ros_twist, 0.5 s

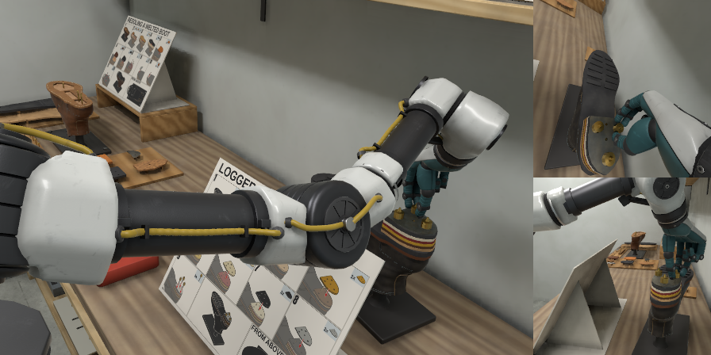R 522 -625 238, 0 0 -100, 98 18 0, 17, tips 15 30 124, 24 62 125, 7 63 125, -10 40 66, -21 39 60. Base. Camera -270 -427 658, 89 9 -44, 12 -99 4

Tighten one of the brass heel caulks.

twist: {linear: {x: 0.001, y: 0.000, z: 0.000}, angular: {x: 0.01, y: 0.00, z: -0.18}}
gripper: {position: 0.000}
thumb: {thumb_x: 0.002, thumb_y: 0.017, thumb_z: -0.005}
index: {index_x: -0.001, index_y: -0.007, index_z: -0.002}
middle: {middle_x: -0.001, middle_y: -0.007, middle_z: -0.003}
ring: {ring_x: 0.000, ring_y: 0.000, ring_z: -0.004}
little: {little_x: 0.000, little_y: 0.000, little_z: -0.004}
cmd_vel: {linear: {x: 0.000, y: 0.000}, angular: {z: 0.000}}
